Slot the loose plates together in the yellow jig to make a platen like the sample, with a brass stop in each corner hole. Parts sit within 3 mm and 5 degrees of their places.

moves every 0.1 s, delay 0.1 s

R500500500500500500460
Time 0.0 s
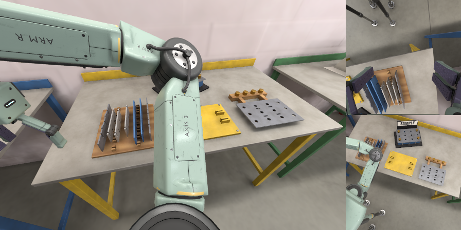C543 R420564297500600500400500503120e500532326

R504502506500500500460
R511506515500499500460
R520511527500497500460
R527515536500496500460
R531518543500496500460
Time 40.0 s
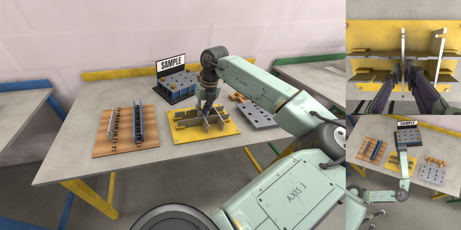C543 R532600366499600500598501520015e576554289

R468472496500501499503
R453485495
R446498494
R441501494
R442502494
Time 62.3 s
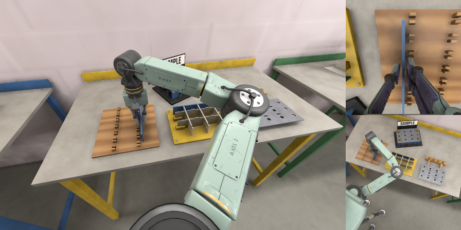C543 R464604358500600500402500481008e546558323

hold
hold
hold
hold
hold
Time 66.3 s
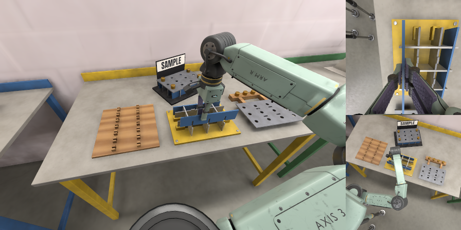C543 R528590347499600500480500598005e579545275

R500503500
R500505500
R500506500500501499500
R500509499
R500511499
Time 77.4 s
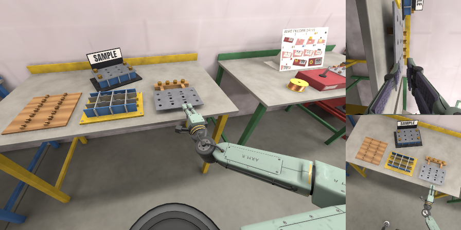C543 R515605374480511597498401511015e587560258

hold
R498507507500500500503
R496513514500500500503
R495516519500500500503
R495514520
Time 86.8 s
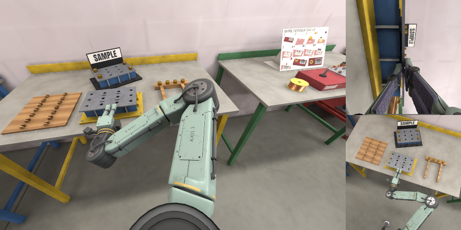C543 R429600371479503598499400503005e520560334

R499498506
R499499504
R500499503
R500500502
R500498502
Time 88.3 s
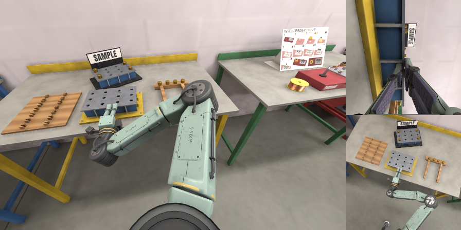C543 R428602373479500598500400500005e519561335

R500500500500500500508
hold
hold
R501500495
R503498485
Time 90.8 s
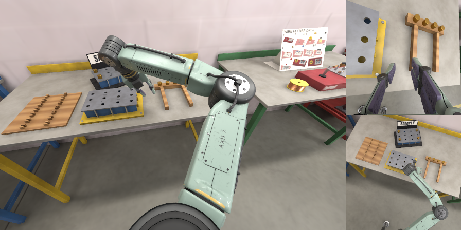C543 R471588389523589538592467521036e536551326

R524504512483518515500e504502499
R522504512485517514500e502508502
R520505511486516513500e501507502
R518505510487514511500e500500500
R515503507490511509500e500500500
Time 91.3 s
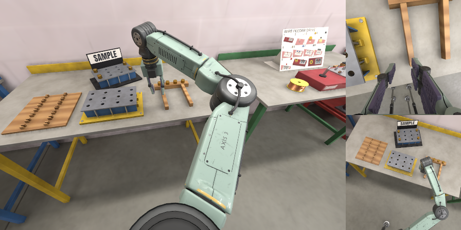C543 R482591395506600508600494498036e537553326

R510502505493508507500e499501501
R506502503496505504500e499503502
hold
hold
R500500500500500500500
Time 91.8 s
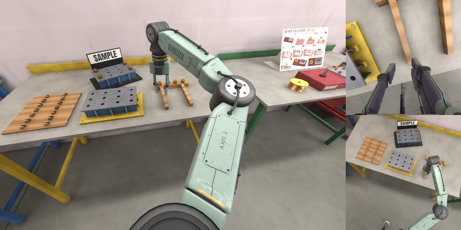C543 R485591396500600500600500490036e537554326

hold
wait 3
R500501501
hold
hold
hold
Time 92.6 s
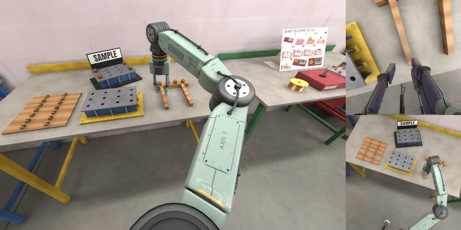C543 R485591396500600500600500490036e537554326

B501500500
B508502500
B521504500
B536507500
B549509500
B558511500
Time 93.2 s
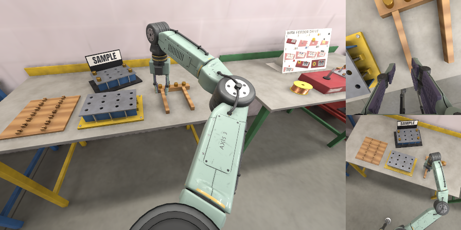C543 R485591397500600500600500490036e537554327

B561512500
B561512500
B555510500
B545508500
B533506500
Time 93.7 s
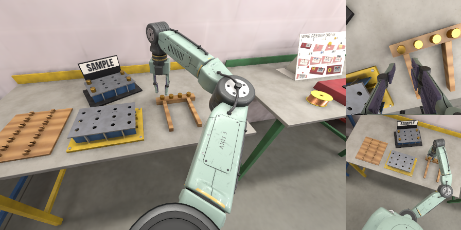C543 R485592396500600500600500490036e537554326

B517504500
hold
hold
hold
hold
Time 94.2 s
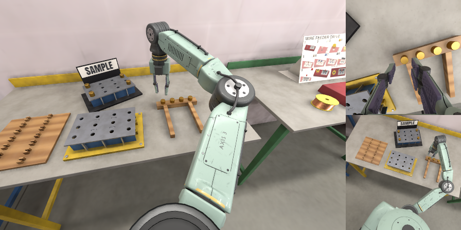C543 R485591396500600500600500490036e537554327

R500501500
hold
hold
R500502500
R501512499
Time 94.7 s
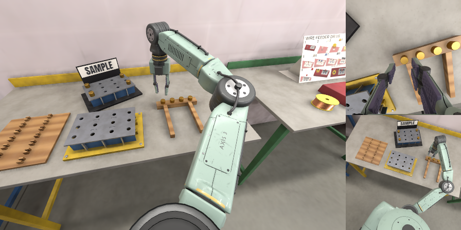C543 R485592396500600500600500490036e537554326

R502523499
R502531499
R501532499e507513500
R500525499e506510499
R501515500
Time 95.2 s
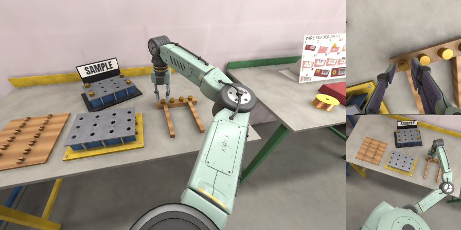C543 R485605396500600500600500490036e541560326

R500507500
hold
hold
R500500500500500500464
hold
hold
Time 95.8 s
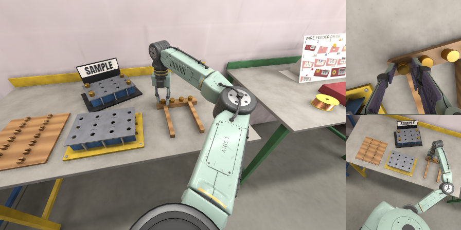C543 R486607396500600500600500490033e541562326

hold
hold
hold
hold
hold
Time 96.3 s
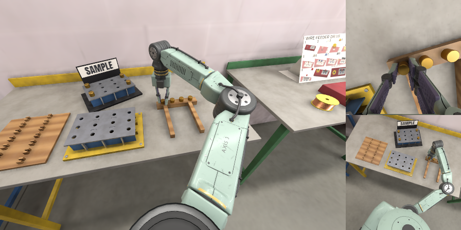C543 R486607396500600500600500490023e541562326

hold
hold
R500489500
R499477500
R494463497
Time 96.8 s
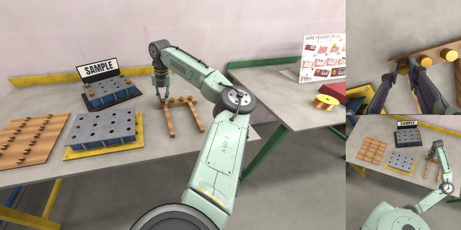C543 R485603396500600500599500490023e541560326

R487459493e488477500
R473468487e485480502
R460482482e483487504
R452493478
R451496477
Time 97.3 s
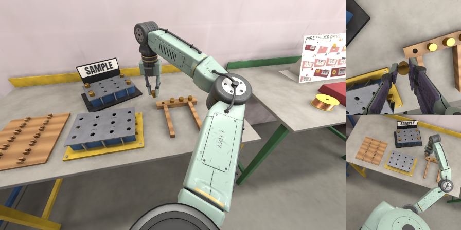C543 R471590389500600500599500490023e533552328

R450498476e479498507
R451499476e476495507
R451499476e474495507
R451498476e471496507
R452498477500500500500e470497506
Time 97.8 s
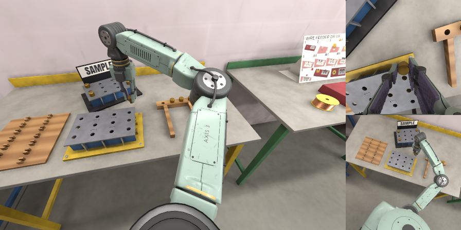C543 R445589376500600500599500490023e520550332

R452499477e468496505
R450498477e465496504
R451498477e464497503
R450498477e462498502
R452499477e462498500
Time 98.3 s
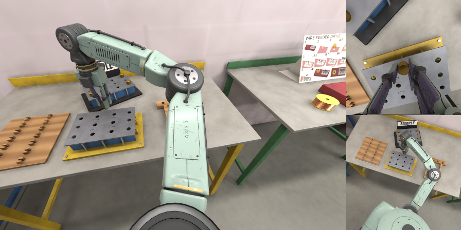C543 R420588365501600500599499490023e502548334

R453499477e462498498
R456500479e464499497
R468504485e474501498
R481509491
R492508497
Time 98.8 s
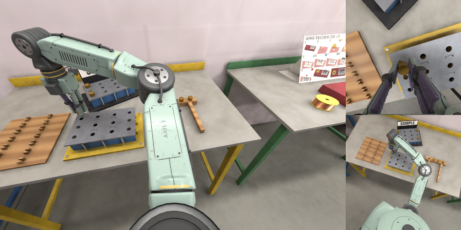C543 R401590356501600500600499490023e486549333

hold
R500500500
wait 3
R500501500
R500503500
R501505500
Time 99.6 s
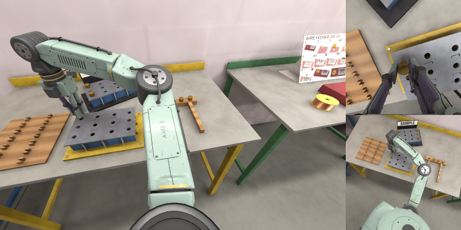C543 R400592355500600500599500490023e486550333

R501506500
R500507500
R500508500
R500509500
R500508500
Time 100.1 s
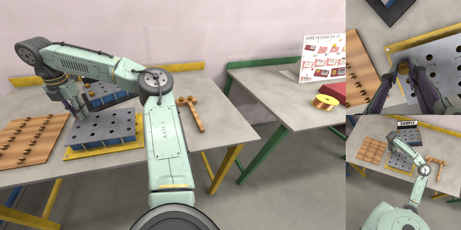C543 R401596355500600500600500490023e487552334

R500505500
hold
hold
R500501500500499500513
hold
R500501500500500500500
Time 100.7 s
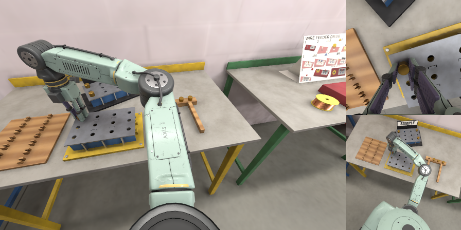C543 R401597355500600500600500491025e487553334

hold
hold
hold
R500493500
R501482500e499489496
R511477504e506487497
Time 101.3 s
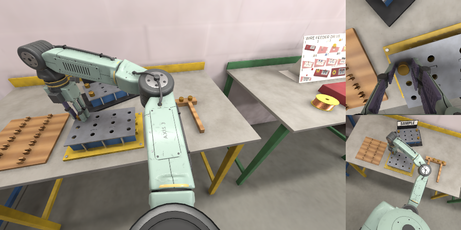C543 R401595355500600500600500490036e487551333

R528482512e523490499
R544491520e537496502
R552497523e544500502
R552500523e542503501
R553501524e543504498
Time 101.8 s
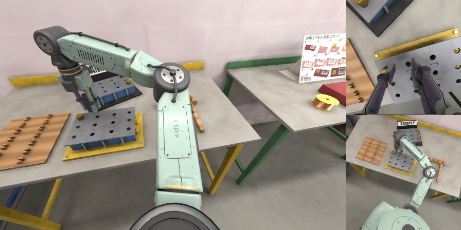C543 R419589363500600500600500490036e504549334

R553501524e541504496
R553501523e538503495
R552501523e536503493
R552502523e533504493
R553502524e531504492
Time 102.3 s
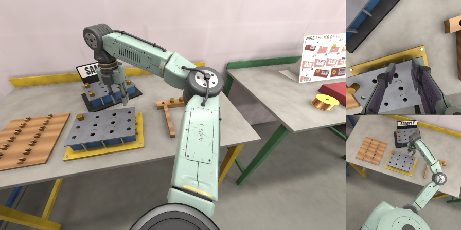C543 R446589375500600500600500491036e524551331

R552501523e529504491
R554501524e527505491
R554501524e524503491
R552501523e521502491
R552501523e518502492
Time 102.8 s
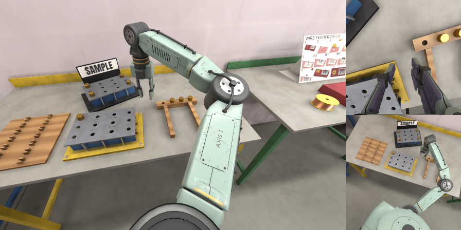C543 R473590388500600500600500490036e537553326

R551503523e516505493
R551506523e514503493
R539510517e511505495
R522515510
R509516504
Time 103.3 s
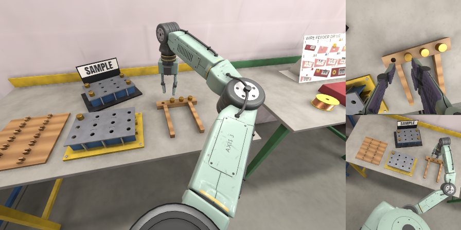C543 R496593398499600500600501490036e543556324

R502510501
hold
hold
R500508500
R500517500
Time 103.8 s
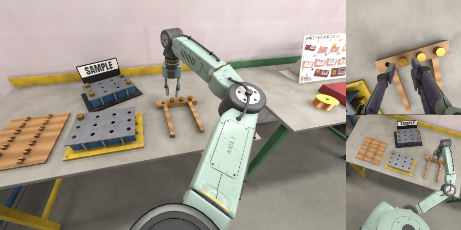C543 R498597398500600500600500490036e544558324

R500522500
R500521500
R500517500
R500511500e502501499
Re501498499
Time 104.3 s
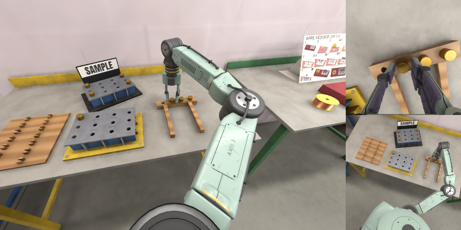C543 R498606398500600500600500490036e546562324

R500501500
hold
R500501500500500500464
R500500500
hold
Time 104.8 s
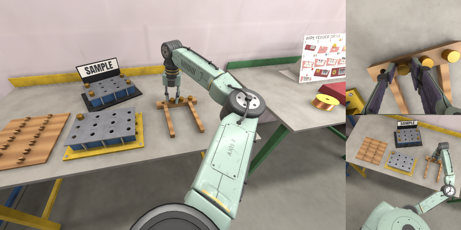C543 R498607398500600500600500490032e546562324

hold
hold
hold
hold
hold
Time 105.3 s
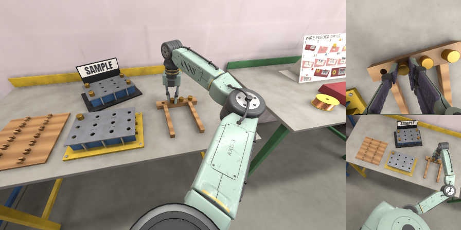C543 R498607398500600500600500490023e546562324

hold
hold
R500488500
R499475499
R493461495
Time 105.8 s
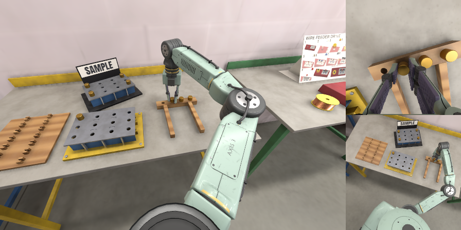C543 R498602398500600500600500490023e545560324

R484458489e491477499
R471468479
R460483470
R453495466
R452498465e492495503
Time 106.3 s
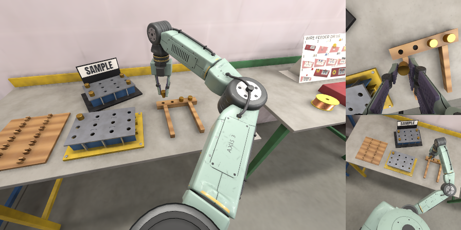C543 R482590387501600501600500490023e542553324

R453499466e489494504
R452499465e486493505
R452499465
R453498465
R453498465e478495508
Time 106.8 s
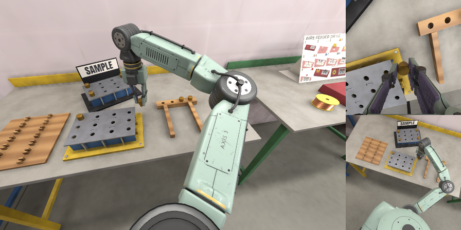C543 R458589369501600500600500490023e534550327

R454499466e475493508
R452499465e471493508
R452499465e469492507
R454499467
R453498466
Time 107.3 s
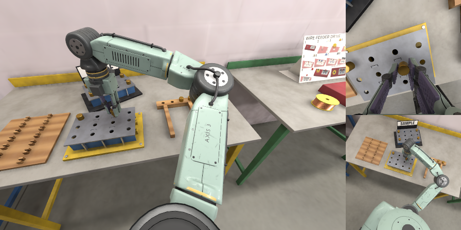C543 R434589351501600500600499490023e519547331

R453498466e463494505
R453498466e461492502
R455499467e460493501
R459500469e462496500
R470505478e473499500
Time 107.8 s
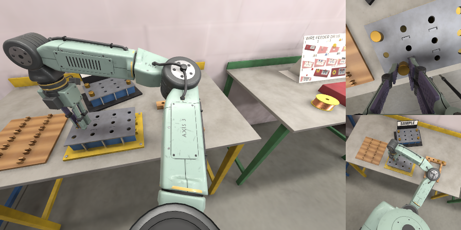C543 R411588334501600500600499490023e499544332

R482510487e485504501
R493508495e495504501
Re500501500
hold
hold
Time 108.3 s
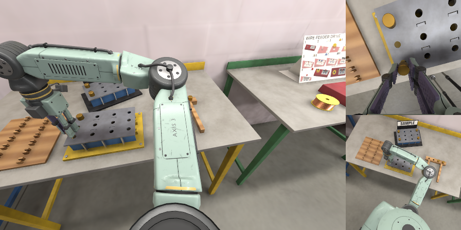C543 R406591331500600500600500490023e495544332

R500502501
R500504501
R500505500
R500505500
R500507500
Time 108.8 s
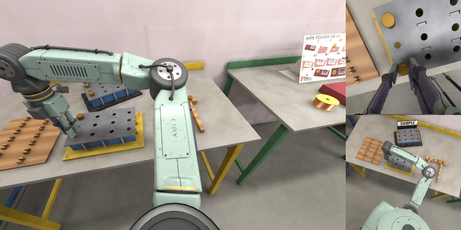C543 R406593331500600500600500490023e495545332

R500508500
R500509500
R500508500
hold
hold
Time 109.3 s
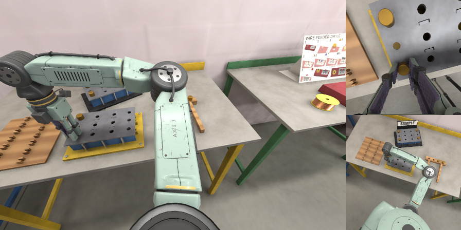C543 R406597331500600500600500490023e495547333

R500501500
hold
R500501500500500500513
hold
hold
hold
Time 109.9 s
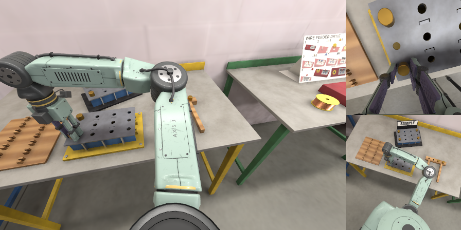C543 R406597331500600500600500490036e495547333

R500498500
R500488500
R503479502e502488496
R516479510e515488496
R531485521
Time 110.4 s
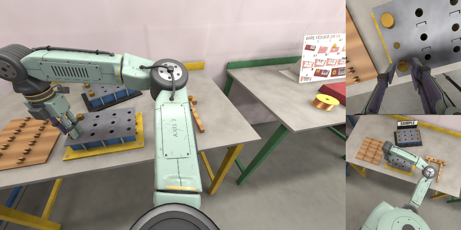C543 R408591333500600500600500490036e497544332

R543493529
R546498531e541506499
R547501532e542504496
R546501530
R547501532
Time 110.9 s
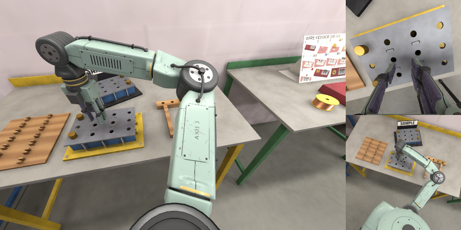C543 R431589348500600500600500490036e518546331

R547502532e535507493
R547502532e533506491
R547501531e529505491
R547501531e527506491
R546501531e524505491
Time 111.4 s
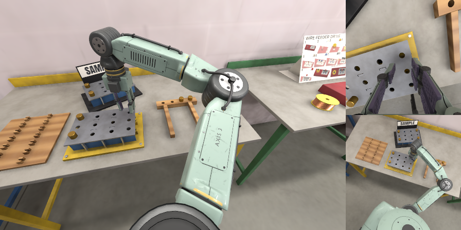C543 R455590364500600500600500490036e534550327

R547501531e522505491
R547501531e519505492
R546501531e517505492
R546501531e514504493
R546501531e511504495
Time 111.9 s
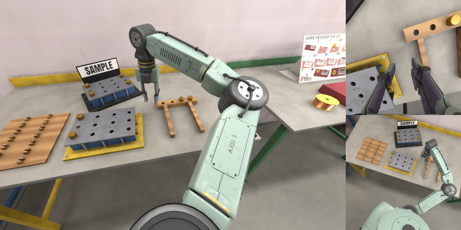C543 R479590380500600500600500491036e544553322

R547501531e509503496
R547501531e506504498
R545501530e503503499
R544504530e501502500
R540508527e499502502
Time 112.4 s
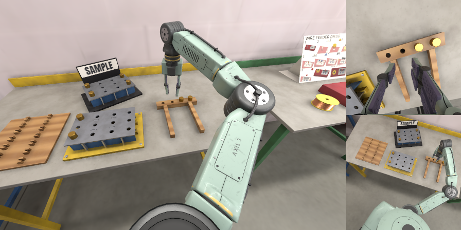C543 R503591396499600499600500490036e547555321

R526513518
R513517510
R504513504
R501506501
hold
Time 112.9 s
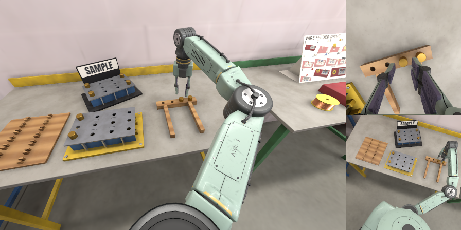C543 R510597401500600500600500490036e547558322

hold
R499508500
R499516500
R500522499
R500521500
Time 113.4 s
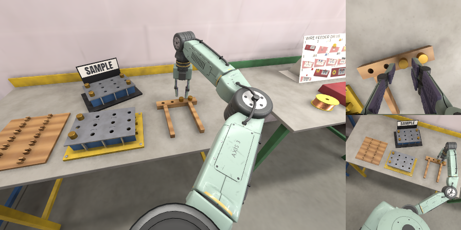C543 R510602401500600500600500490036e549561322

R500517500e503507500
R499511500e502502499
hold
R500501500
hold
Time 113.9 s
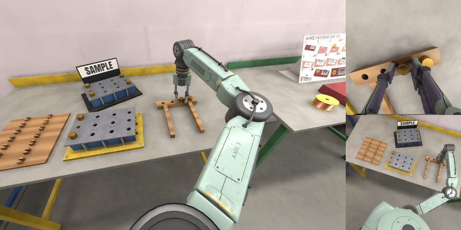C543 R510607401500600500600500490036e550563321

R500500500500500500464
hold
hold
hold
hold
hold
